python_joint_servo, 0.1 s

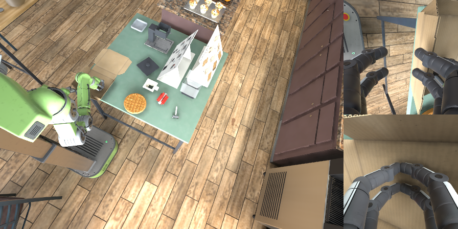R joints -34 -28 57 71 138 97 4, 462 -6 775, 40 1 -92, -92 -1 -40, 0, tips 18 -5 146, 18 4 144, -18 4 145, -18 -5 146. L joints -57 -43 22 137 114 127 6, 263 76 842, 42 1 -91, 91 1 42, 40, tips 18 28 147, 18 -28 147, -18 -28 147, -18 28 146. Torso joints 676. Base. Camera -22 -723 2064, 38 7 -92, 43 -89 11
right.servo_j([-0.591, -0.492, 1.003, 1.242, 2.408, 1.685, 0.068])
right.gripper.move(0.000)
right.move_thumb(0.018, -0.005, 0.146)
right.move_index(0.018, 0.004, 0.144)
right.move_middle(-0.018, 0.004, 0.145)
right.move_ring(-0.018, -0.005, 0.146)
left.servo_j([-1.001, -0.758, 0.386, 2.390, 1.984, 2.210, 0.113])
left.gripper.move(0.040)
left.move_thumb(0.018, 0.028, 0.147)
left.move_index(0.018, -0.028, 0.147)
left.move_middle(-0.018, -0.028, 0.147)
left.move_ring(-0.018, 0.028, 0.146)
torso.move(0.676)
base.move(0.000, 0.000, 0.000)

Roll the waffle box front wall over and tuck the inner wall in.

right.servo_j([-0.588, -0.480, 0.982, 1.225, 2.420, 1.664, 0.077])
right.move_thumb(0.018, 0.019, 0.131)
right.move_index(0.018, -0.029, 0.122)
right.move_middle(-0.018, -0.030, 0.121)
right.move_ring(-0.018, 0.030, 0.121)
left.servo_j([-0.954, -0.745, 0.408, 2.378, 1.989, 2.219, 0.059])
left.move_ring(-0.018, 0.028, 0.147)
